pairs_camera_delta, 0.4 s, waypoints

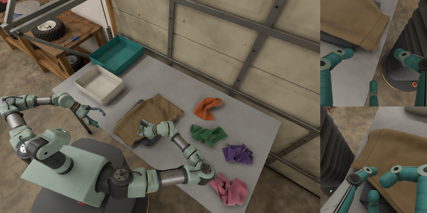R -129 162 1126, -70 18 69, 59 -39 71, 10, tips 0 0 147, 17 9 109, -17 10 108. L -399 94 1173, 71 56 42, 6 55 -83, 85, tips 0 51 146, 44 -25 147, -44 -25 147. Base. Camera 1959, 0 -56 -83

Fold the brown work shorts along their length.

R: position x=-1 y=+0 z=+0 rotation rx=-0.1 ry=+0.1 rz=+0.0 grip=+1 thumb thumb_x=+0 thumb_y=+1 thumb_z=-1 index index_x=+0 index_y=+0 index_z=+0 middle middle_x=+0 middle_y=+0 middle_z=+1 | L: position x=-1 y=+0 z=+1 grip=+1 thumb thumb_x=+0 thumb_y=+0 thumb_z=+0 index index_x=+0 index_y=+0 index_z=+0 middle middle_x=+0 middle_y=+0 middle_z=+0 | base forward=+11 left=+54 turn_left=-11.6
